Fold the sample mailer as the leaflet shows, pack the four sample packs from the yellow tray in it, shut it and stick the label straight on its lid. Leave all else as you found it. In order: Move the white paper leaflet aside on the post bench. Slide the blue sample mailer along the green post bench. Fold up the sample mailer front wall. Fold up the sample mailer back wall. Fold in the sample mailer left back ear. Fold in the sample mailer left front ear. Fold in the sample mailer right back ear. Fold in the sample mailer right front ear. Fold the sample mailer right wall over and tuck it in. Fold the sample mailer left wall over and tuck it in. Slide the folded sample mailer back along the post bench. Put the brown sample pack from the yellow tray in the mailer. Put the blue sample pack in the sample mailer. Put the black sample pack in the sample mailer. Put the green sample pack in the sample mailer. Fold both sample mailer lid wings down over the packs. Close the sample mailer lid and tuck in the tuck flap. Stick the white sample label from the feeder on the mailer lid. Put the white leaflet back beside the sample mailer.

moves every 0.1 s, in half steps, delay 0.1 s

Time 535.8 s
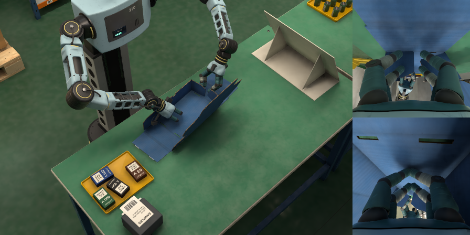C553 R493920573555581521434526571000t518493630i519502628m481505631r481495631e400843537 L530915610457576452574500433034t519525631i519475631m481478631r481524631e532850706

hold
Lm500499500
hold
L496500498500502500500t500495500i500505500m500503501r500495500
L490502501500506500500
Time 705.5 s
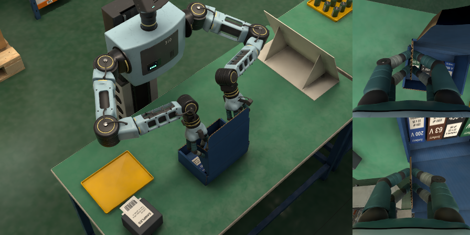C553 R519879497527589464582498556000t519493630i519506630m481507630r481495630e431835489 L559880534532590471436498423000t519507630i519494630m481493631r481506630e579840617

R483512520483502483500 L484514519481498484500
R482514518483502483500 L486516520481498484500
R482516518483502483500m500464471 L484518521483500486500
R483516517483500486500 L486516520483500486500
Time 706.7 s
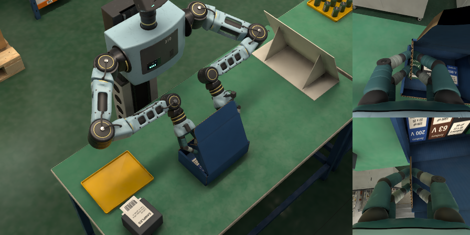C553 R513885503544570444582494557000t519494630i519506630m481507630r481494630e426840490 L554886540549572451435493424000t519507630i519494630m481493631r481506630e578846623

hold
hold
R497504503497500497500 L498502504497500497500
R494506505493498495500 L495506507495500494500
R491510508491498492500 L491510508489500491500t500477486i500534473m500536472e503488492
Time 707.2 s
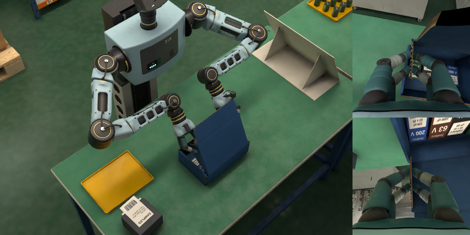C553 R512885503545569444581493558000t519494630i519506630m481507630r481494630e425841490 L554886540550571451435494424000t519507630i519494630m481493631r481506630e578846623

R491514508488500489500 L489514509488500489500e507466481
R489516509487500488500 L484516509485500489500e509434461
R491516511487500488500 L488516510488500489500e506410445
R491518511487500488500e501514504 L488516510488500489500e495396430
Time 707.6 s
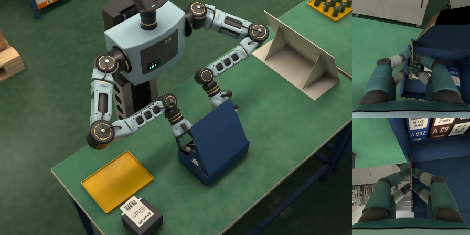C553 R511888505550562439581493558000t519494630i519506630m481506630r481494630e424843491 L552889541555563445435492425000t519506630i519494630m481493631r481506630e579837618

R492518509487500488500 L493516511488500489500e483396422
R494516508488500489500 L495514510488500489500e475412424
R494514508491500489500 L498514510491500489500e471436435
R495512507493500492500 L498510507493498492500e474460451
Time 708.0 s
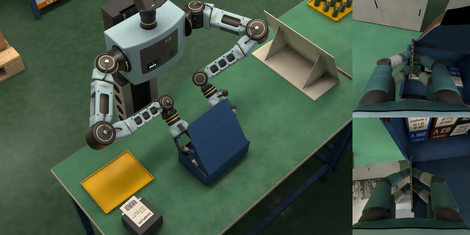C553 R510890506554554435580491559000t519494630i519506630m481507630r481494630e424846491 L551891543559555441434491426000t518507630i519494630m481493631r481506630e576822606

R495508504i500465474m500464470r500531477e500510503 L500506506496498495500e481476466
R497504503496500498500 L500502503497498497500
hold
hold
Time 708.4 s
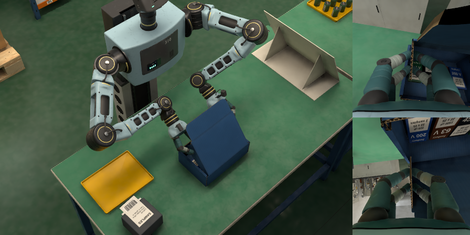C553 R509891506555551434580491560000t519494630i519506630m481507630r481494630e424847492 L551892543560553440434491426000t518507630i519495630m481493631r481506630e574819601

hold
hold
R502500499 L503498500 B499500500
R505500496 L505498496 B496500500
R508500491 L509498492 B493500500
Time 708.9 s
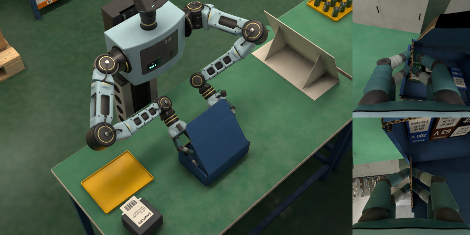C553 R509891506555551434580491560000t519494630i519506630m481507630r481494630e424847492 L551892543560553440434492426000t518507630i519495630m481493631r481506630e574819601

R511500488 L511498488 B491500500
R514500483 L515498484 B489500500
R519500479 L520498480 B487500500
R520500475 L522498476 B486500500
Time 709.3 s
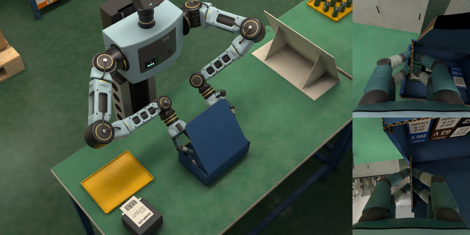C553 R509891507555550434580491560000t519494630i519506630m481507630r481494630e422847495 L550892544561553440434492426000t518507630i519495630m481493631r481506630e571819605

R520500475 L522498476 B485500500
R522500473 L523498475 B484500500
R523500472 L525498474 B484500500
R522500473 L523498475 B485500500
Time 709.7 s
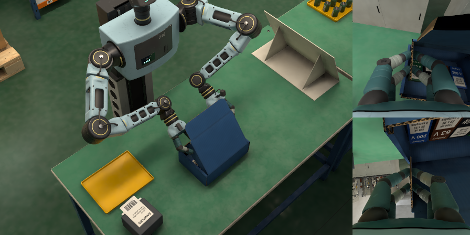C553 R509891507555550434580491560000t519494630i519506630m481507630r481494630e418846500 L550893544561553440434492425000t518507630i519495630m481493631r481506630e567818611

R522500473 L523498475 B485500500
R519500476 L520498477e500492500 B486500500
R516500479 L517498480 B488500500
R514500483 L515498484 B491500500
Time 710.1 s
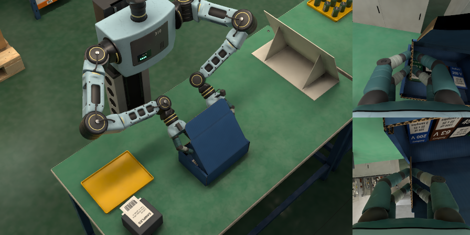C553 R509891507555550433580492560000t519494630i519506630m481507630r481494630e416845504 L550892544561553440434492425000t518507630i519495630m481493631r481506630e563817615

R511500485 L512500487 B493500500
R508500491 L509500492 B496500500
hold
L502498499m500537471
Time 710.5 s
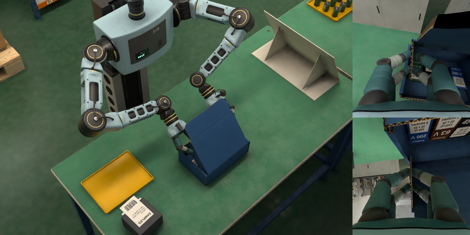C553 R509891507555550434580492560000t519494630i519506630m481507630r481494630e415845506 L551892544561553440434491425000t518507630i519495630m481493631r481506630e562817617

R500500497
Rt500523486m500464469
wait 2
R498498501500500500500 L500498503500500500500t500488494i500519489m500521488r500481489
Lt500499500i500499500m500501500r500501500
L503500503t500502500i500498500m500498500r500502500
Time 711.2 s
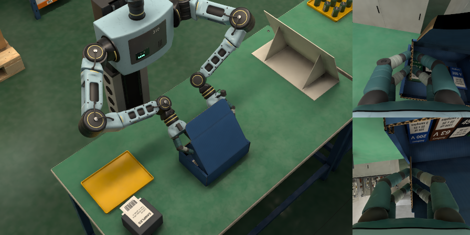C553 R509891507555551434580492560000t518493630i519506630m481506630r481494630e415845505 L551892544560553440434492426000t518507631i519494630m481493631r481506630e562817617

L501498507t500504500i500496500m500496500r500504500
L489490518t500510499i500490500m500490499r500511500
L472478529t500515499i500486500m500485498r500514500
L462472538t500512500m500486499
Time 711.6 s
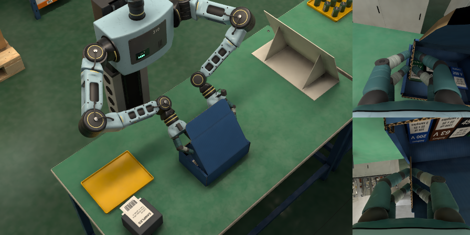C553 R509891507555551434580492560000t518493630i519506630m481506630r481494630e415845505 L550892545560553440434492426010t518514631i519488630m481485631r481513631e562816618

L464470541501500502500t500505500m500492499r500507500
L484476543511500509500t500500501i500497501m500499501
L510478542520500517500
L535482544529504522500
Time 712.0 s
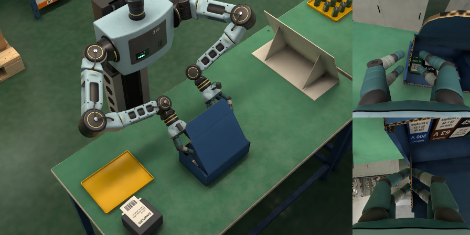C553 R509891507555551434580492560000t518493630i519506630m481506630r481494630e415845505 L546887552559556442434492426028t518523631i519478631m481476631r481522631e564812623

L552484545531512524500
L560488543531518524500m500501500e524482635
L561490537528522526500e519502636
L550488528516518531500e512522621
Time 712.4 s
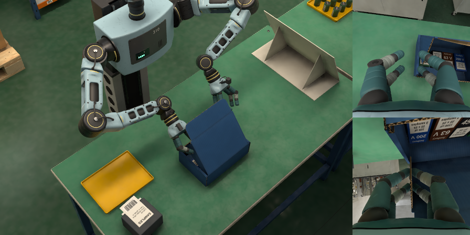C553 R509891507555551434580492560000t518493630i519506630m481506630r481494630e415845505 L554885559546573450430496429028t518522631i519478631m481477631r481522631e568808644

L538486517506510537500e505528604
L528488511497502542500e499536585
L524488506495498544500e496536569
L521486506494498545500
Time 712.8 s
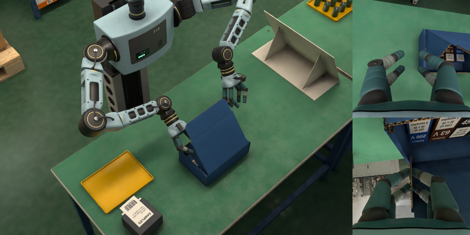C553 R509891507555551434580492560000t518493630i519506630m481506630r481494630e415845505 L560884562526583451428483433028t518522631i519478631m481478631r481522631e568813660

L522486507494498545500
L522486507495498546500
R498500501 L521486506495498546500
L520488504495498546500
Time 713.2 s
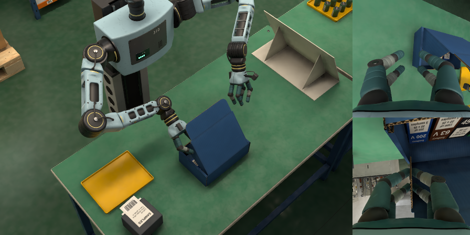C553 R509891507555551434580492560000t518493630i519506630m481506630r481494630e415845505 L564882563504586448436462433028t518522631i519478631m481478631r481522631e567816667

L520488504494498545500
L521490503494496545500
L518490503494498545500
L515490503495498546500
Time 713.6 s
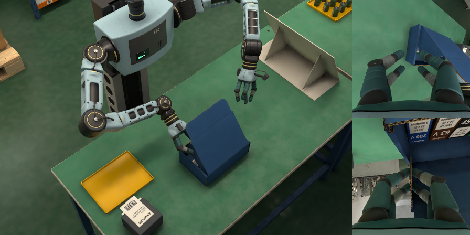C553 R509891507555551434580492560000t518493630i519506630m481506630r481494630e415845505 L567880564482582446450445434028t518522631i519478631m481478631r481522631e567819669

L511490501495498546500
L500490497495498546500
L489488493494498545500
L481486490494498545500
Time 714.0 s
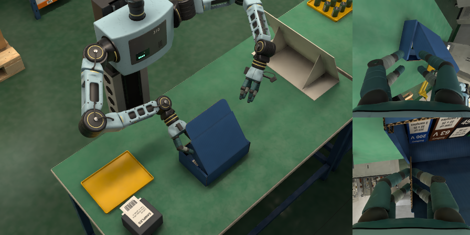C553 R509891507555551434580492560000t518493630i519506630m481506630r481494630e415845505 L568878564461572443467431435028t518522631i519478631m481478631r481522631e567822668

L478486490494496545500
L478488490494496545500
L478486490494498545500
Ri500466475m500464469 L478488490495498546500
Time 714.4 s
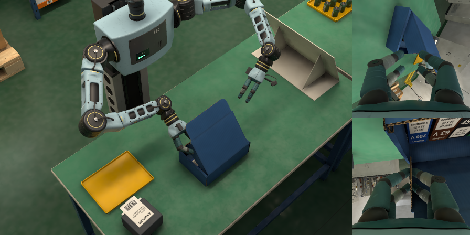C553 R509891507555551434580492560000t518493630i519506630m481506630r481494630e415845505 L565876562445558440488423437028t518522631i519478631m481478631r481522631e568824665

L478486490495498546500
L480488488494498545500
L480486488494498545500
L478488487494498545500
